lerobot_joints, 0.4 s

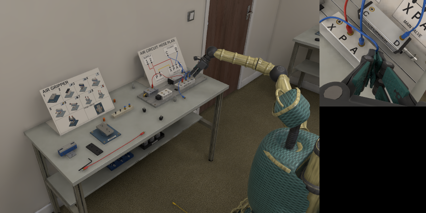R joints 120 42 66 69 -63 -63 -9, 986 -322 914, 45 29 -85, 53 -85 -1, 2. Torso joints 317. Base. Camera -335 1255 2029, 60 -56 -57, -68 -73 0
{"j1.pos": 119.6, "j2.pos": 42.3, "j3.pos": 66.4, "j4.pos": 69.2, "j5.pos": -63.4, "j6.pos": -63.3, "j7.pos": -9.5, "grip.pos": 2, "t1.pos": 317.4, "forward.pos": 0.0, "left.pos": 0.0, "turn_left.pos": 0.0}

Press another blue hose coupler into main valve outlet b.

{"j1.pos": 119.4, "j2.pos": 42.2, "j3.pos": 66.2, "j4.pos": 69.3, "j5.pos": -63.4, "j6.pos": -63.1, "j7.pos": -9.5, "grip.pos": 0, "t1.pos": 317.3, "forward.pos": -0.1, "left.pos": 0.0, "turn_left.pos": 0.0}
